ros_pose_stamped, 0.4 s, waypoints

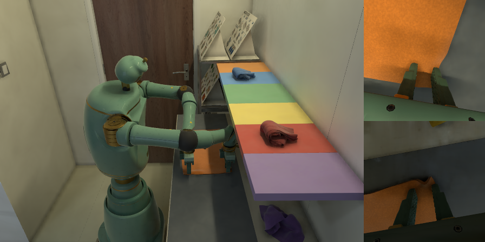R 588 -124 868, 0 0 -100, 5 -100 0, 26. L 386 -135 869, 0 0 -100, 5 -100 0, 24. Base. Camera 403 -1224 1767, -4 87 -49, 100 2 -3
right_pose: {position: {x: 0.5876, y: -0.1244, z: 0.8679}, orientation: {x: -1.000, y: -0.026, z: 0.000, w: 0.002}}
right_gripper: {position: 0.0255}
left_pose: {position: {x: 0.3861, y: -0.1347, z: 0.8688}, orientation: {x: -1.000, y: -0.025, z: 0.001, w: 0.001}}
left_gripper: {position: 0.0240}
base: {forward: 0.0000, left: 0.0000, turn_left: 0.000}

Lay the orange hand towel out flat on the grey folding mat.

right_pose: {position: {x: 0.5873, y: -0.1172, z: 0.8652}, orientation: {x: -1.000, y: -0.027, z: 0.001, w: 0.000}}
right_gripper: {position: 0.0168}
left_pose: {position: {x: 0.3866, y: -0.1269, z: 0.8655}, orientation: {x: -1.000, y: -0.025, z: 0.001, w: 0.001}}
left_gripper: {position: 0.0153}
base: {forward: 0.0000, left: -0.0002, turn_left: 0.000}
